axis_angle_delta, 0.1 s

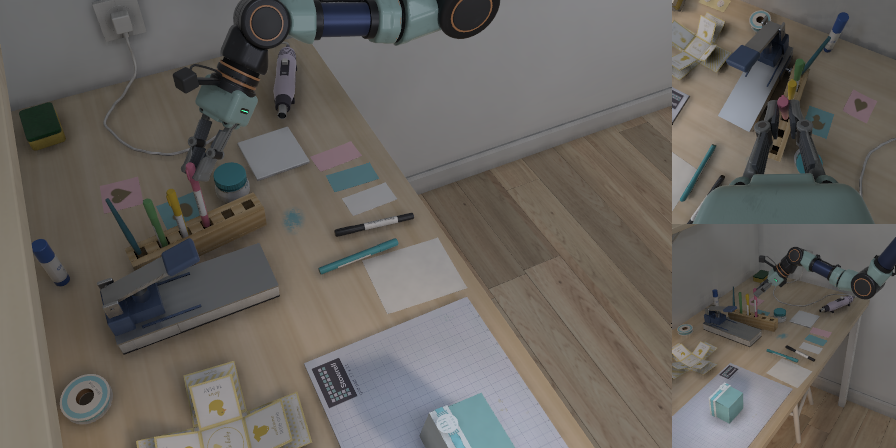R 549 -245 170, 71 2 -71, 3 -100 0, 13. Base. Camera 879 314 816, -47 -40 -79, -65 76 0

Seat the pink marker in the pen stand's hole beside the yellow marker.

position: -0.1 0.0 -1.8; rotation: -0.75 0.04 -0.66 0.1; gripper: 0.0
base: 0.0 0.0 0.0
